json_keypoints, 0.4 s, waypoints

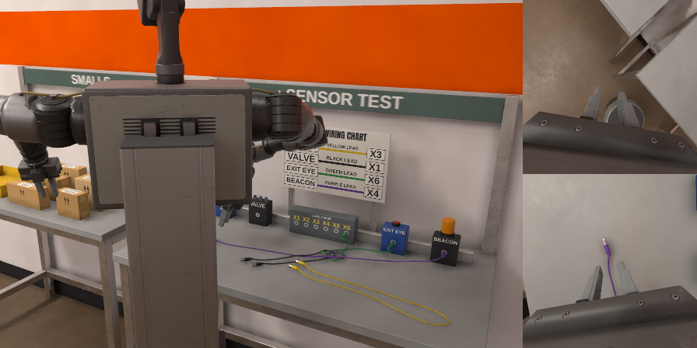R 555 -134 87, 16 30 -94, 88 -48 0, 28. L 426 420 260, 34 -6 -94, -1 -100 6, 28. Base. Camera -1068 -71 760, 95 -12 -29, -12 -99 1
{"right": {"points": [536.0, -169.6, 200.0, 534.3, -122.1, 87.3, 576.1, -145.0, 87.1]}, "left": {"points": [385.6, 427.2, 372.8, 425.8, 396.0, 261.5, 426.3, 443.7, 258.6]}, "base": [0.0, 0.0, 0.000]}

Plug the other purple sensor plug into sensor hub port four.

{"right": {"points": [543.2, -156.3, 187.9, 541.2, -106.8, 76.0, 583.7, -128.4, 75.9]}, "left": {"points": [385.4, 426.6, 373.3, 425.6, 395.4, 262.1, 426.1, 443.2, 259.1]}}
